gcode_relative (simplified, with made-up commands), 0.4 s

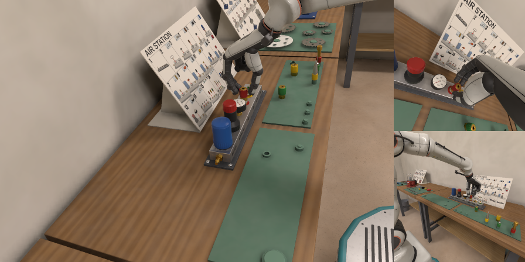R 663 -70 89, -1 0 -100, 98 -18 -1, 28, tips 21 41 176, 34 91 178, 9 91 177, -14 57 92, -30 55 83. Base. Camera 396 801 598, 38 -72 -58, -92 -37 -13

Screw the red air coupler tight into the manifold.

G91 G1 X0.7 Y-1.3 Z0.6 A-0.2 B-0.1 C23.1 S28.0
M100 (ring) 0.0 0.4 1.2
